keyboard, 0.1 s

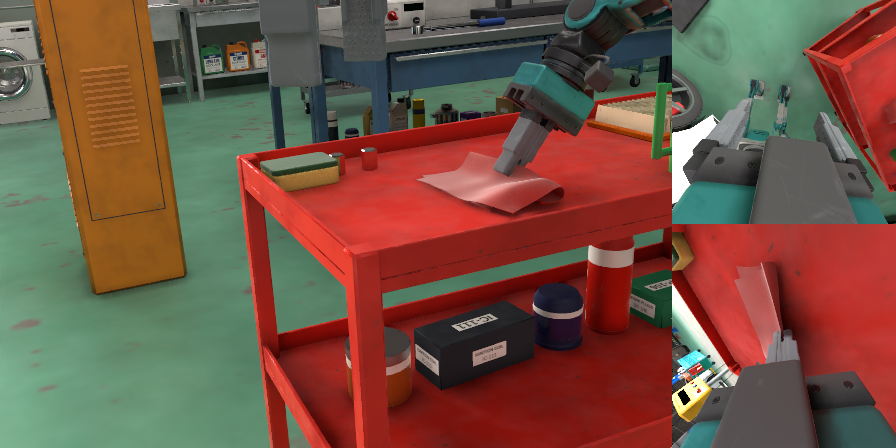R 203 250 882, -55 82 -18, 77 58 26, 2. L -5 48 453, 0 100 0, 40 0 92, 94. Camera 1094, -2 33 94, 100 7 0

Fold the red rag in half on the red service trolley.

R> a3 r4 s2 l2 x2
